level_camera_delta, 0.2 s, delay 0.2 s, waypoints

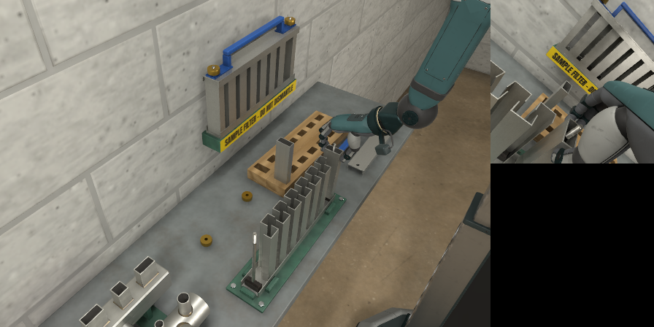R 221 664 776, -14 98 12, -76 -19 62, 37, tips 15 22 124, 21 73 125, 4 74 125. Base. Camera 844, 0 67 74, 100 0 0

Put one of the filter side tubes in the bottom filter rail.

R500510499500500500485t502525493i499484496m501492498 B501500499
